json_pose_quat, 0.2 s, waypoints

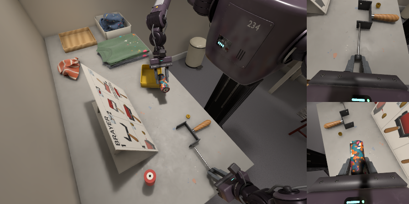R 291 -183 116, 15 55 -82, 96 -27 0, 43. L 329 290 28, -1 -58 -81, -100 1 0, 20. Camera 604 258 669, -30 -50 -81, -87 49 1
{"right": {"position": [0.291, -0.183, 0.116], "rotation": [0.180, -0.759, -0.578, -0.239], "gripper": 0.043}, "left": {"position": [0.329, 0.290, 0.028], "rotation": [0.218, 0.670, -0.677, 0.214], "gripper": 0.020}}

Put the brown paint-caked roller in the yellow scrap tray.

{"right": {"position": [0.285, -0.231, 0.111], "rotation": [0.172, -0.779, -0.551, -0.244], "gripper": 0.033}, "left": {"position": [0.330, 0.290, 0.028], "gripper": 0.000}}
